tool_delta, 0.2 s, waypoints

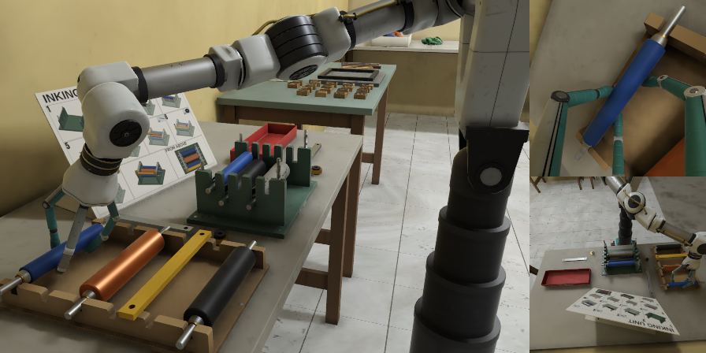R -353 417 698, -47 87 17, 83 50 -26, 51, tips 0 -15 201, 39 22 200, -31 19 200. Camera 457, 0 37 93, 100 0 0

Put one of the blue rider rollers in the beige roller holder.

R500501501500500500484t500516495i499493500m500500499
